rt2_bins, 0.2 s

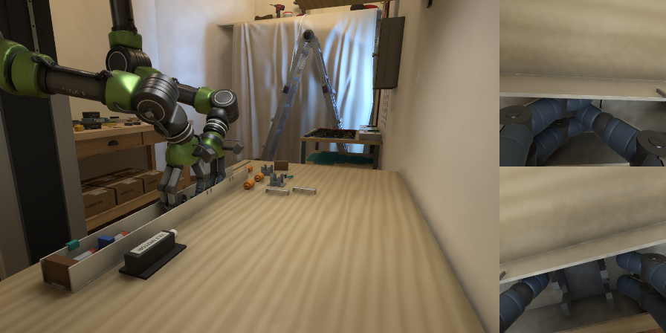R 418 15 24, 0 -3 -100, -15 -99 3, 56, tips 0 -37 146, 12 36 147, -12 36 146. L 413 136 16, 1 -11 -99, 1 -99 11, 0, tips 0 2 142, 12 -1 144, -12 1 144. Base. Camera 781 -494 246, -37 90 -22, 93 38 0

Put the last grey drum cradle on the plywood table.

0 128 128 128 128 128 128 141 128 128 128 128 128 128 128 128 128 128 128 128 128 128 128 254 128 128 128 128 128 128 128 128 128 128 128 128
